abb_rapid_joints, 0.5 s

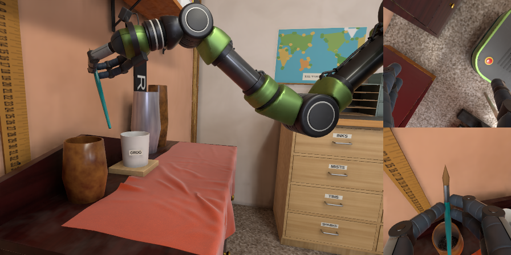R joints -22 39 89 10 -55 103, 813 17 1205, 88 -18 -43, -24 -97 -8, 5, tips 0 -11 146, 12 12 147, -12 11 147. L joints 12 -9 84 16 -106 14, 345 231 653, 15 -8 -99, -87 -48 -9, 126, tips 0 75 145, 12 -74 147, -12 -74 147. Torso joints 639. Camera 474 492 1164, 23 -96 -16, -97 -24 3
T_ROB_R: MoveAbsJ [-22.0,39.1,89.4,9.5,-55.5,102.8], vmax, fine, tool0;
T_ROB_R: g_MoveTo 5.1;
T_ROB_R: Set_thumb [0.0,-10.9,145.8];
T_ROB_R: Set_index [11.5,11.9,146.8];
T_ROB_R: Set_middle [-11.5,10.7,146.8];
T_ROB_L: MoveAbsJ [11.8,-9.3,84.4,16.3,-106.5,13.9], vmax, fine, tool0;
T_ROB_L: g_MoveTo 126.1;
T_ROB_L: Set_thumb [0.0,75.2,145.4];
T_ROB_L: Set_index [11.5,-74.1,146.5];
T_ROB_L: Set_middle [-11.5,-74.1,146.5];
Set_torso [639.3];

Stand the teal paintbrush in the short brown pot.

T_ROB_R: MoveAbsJ [-22.2,41.8,78.1,13.0,-40.4,87.3], vmax, fine, tool0;
T_ROB_R: g_MoveTo 0.0;
T_ROB_R: Set_thumb [0.0,0.4,141.6];
T_ROB_R: Set_index [11.5,3.7,143.5];
T_ROB_R: Set_middle [-11.5,2.6,143.6];
